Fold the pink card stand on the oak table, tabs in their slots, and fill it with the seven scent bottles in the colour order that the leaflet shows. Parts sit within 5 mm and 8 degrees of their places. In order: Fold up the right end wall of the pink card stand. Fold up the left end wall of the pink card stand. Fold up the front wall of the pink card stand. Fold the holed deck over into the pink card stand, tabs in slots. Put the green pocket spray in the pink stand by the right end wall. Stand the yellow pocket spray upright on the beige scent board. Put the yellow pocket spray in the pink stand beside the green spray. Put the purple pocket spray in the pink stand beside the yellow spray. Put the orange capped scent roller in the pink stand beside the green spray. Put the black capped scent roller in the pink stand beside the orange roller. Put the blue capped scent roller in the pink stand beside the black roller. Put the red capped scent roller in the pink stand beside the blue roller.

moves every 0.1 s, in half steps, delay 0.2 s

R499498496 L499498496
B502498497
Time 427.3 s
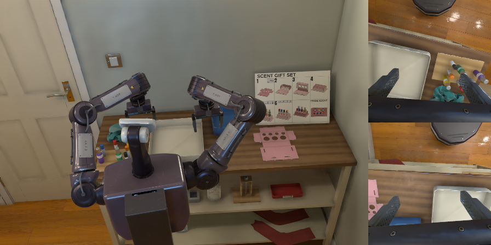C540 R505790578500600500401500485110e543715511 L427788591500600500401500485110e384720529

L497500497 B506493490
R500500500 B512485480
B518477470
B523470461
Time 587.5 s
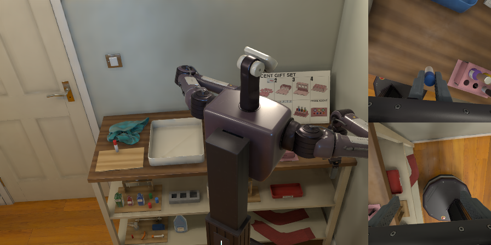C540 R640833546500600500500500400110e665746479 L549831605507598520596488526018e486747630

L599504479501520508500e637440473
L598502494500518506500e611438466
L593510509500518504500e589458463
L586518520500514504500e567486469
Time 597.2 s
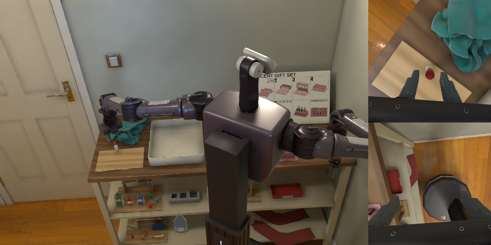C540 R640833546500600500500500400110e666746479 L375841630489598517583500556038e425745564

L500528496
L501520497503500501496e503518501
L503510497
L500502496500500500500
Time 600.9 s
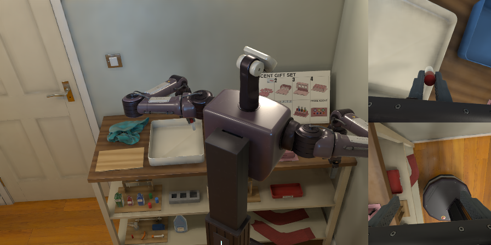C540 R640833546500600501500501400110e665746480 L487825636513597520595482525018e426743571

L602506454501508497500e532492588
L599504451500508500500
L597504450501508502500
L591508447501506504500
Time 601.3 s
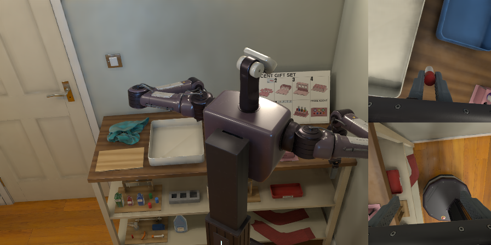C540 R640833545500600500500500400110e665746479 L510826627516596521596479519018e431743587

L593508445502506506500e622482630
L592508443502508506500e652478623
L592508443501508508500e674484602
L588506444501508508500e679492575
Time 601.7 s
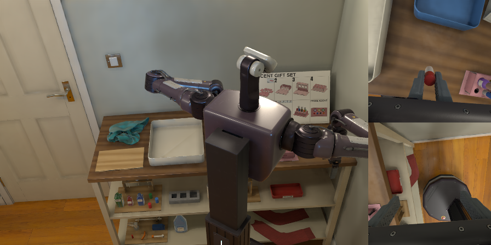C540 R640833546500600500500500400110e665745480 L531828616515597521597482514018e451740614

L594506442501508508500e686492547
L593510447501508508500e687480521
L599508455499508509500e679460494
L600512470499508509500e650462475
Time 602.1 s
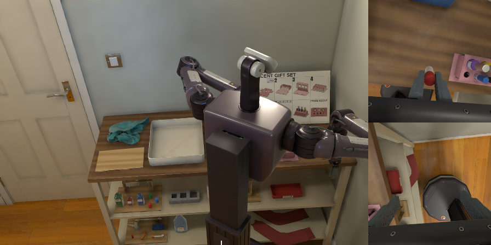C540 R640834545500600500500500400110e665746479 L551830604510597521599488508018e490737631

L594518495501510508500e607488473
L585520516500510506500
L564524523499506503500
L543528518500504500500
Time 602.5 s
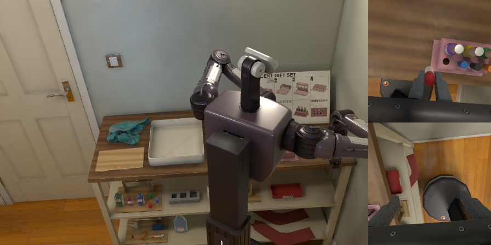C540 R640834545500600501500501400110e665746479 L571833598504598521600495503018e523731628

L521516510
hold
L497498499500500500500
hold
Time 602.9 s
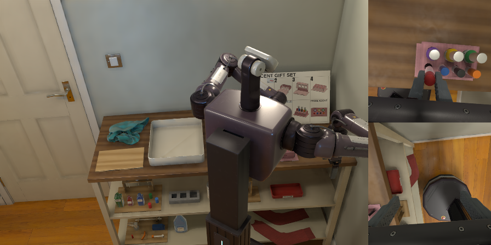C540 R640833546500600501500501400110e665746479 L584838603502598521600498498018e531734625

hold
hold
hold
L496500500
L494498502
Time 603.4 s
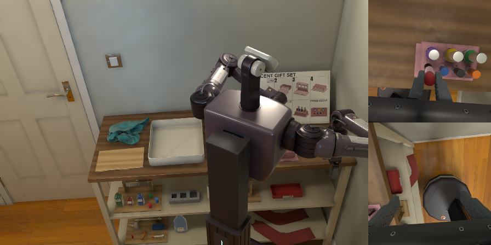C540 R640833545500600501500501400110e665746479 L585838603502598521600498498018e531734625

hold
hold
L497500499
hold
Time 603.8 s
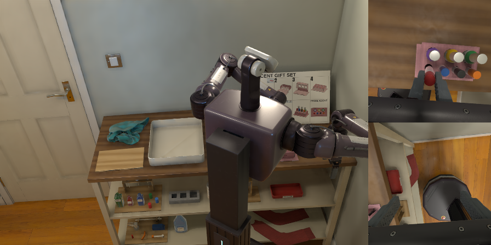C540 R640833545500600501500501400110e665746479 L584838603502598521600498498018e530734625

L496500500
L495502504
L495506504
L497508503
L498512501
L498514501
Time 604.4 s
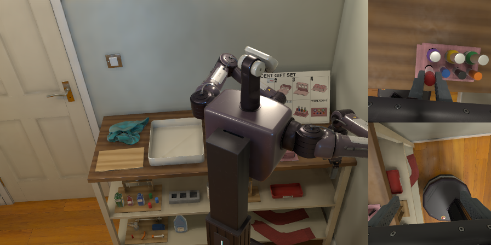C540 R640833545500600501500501400110e665746479 L584839603502598521600498498018e530735626

L496512500
L497506499
hold
hold
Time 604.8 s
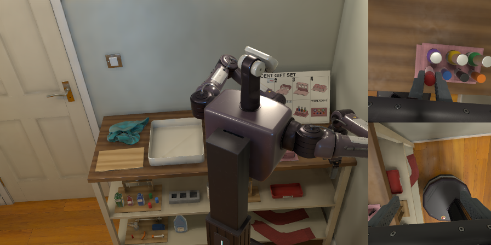C540 R640833545500600501500501400110e665746479 L584842604502598521600498498018e530737625

hold
L496512500
L496528500
L497534499
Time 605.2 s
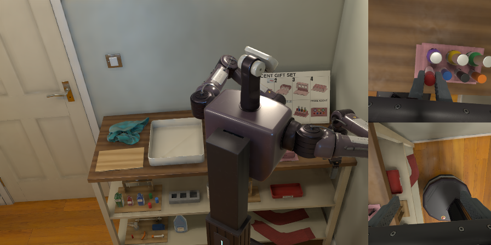C540 R640833545500600501500501400110e665746479 L584843604502598521600498498018e530737625

L497530499
L500520500
L497510499500500500515
L496504500500500500507
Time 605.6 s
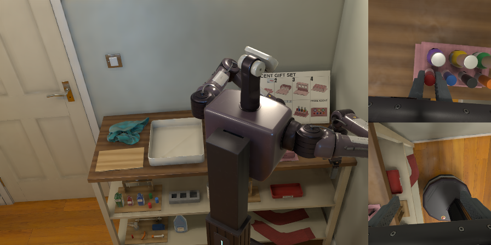C540 R640833545500600501500501400110e665746479 L584850604502598521600498498018e532741625

hold
L498498501
hold
hold
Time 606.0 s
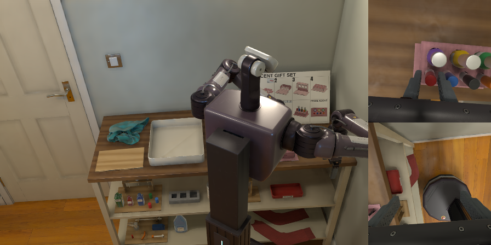C540 R640833545500600501500501400110e665746479 L584851604502598520600498498033e532742625

hold
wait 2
L497480499e502484499
L497458499502500499504
L497438499
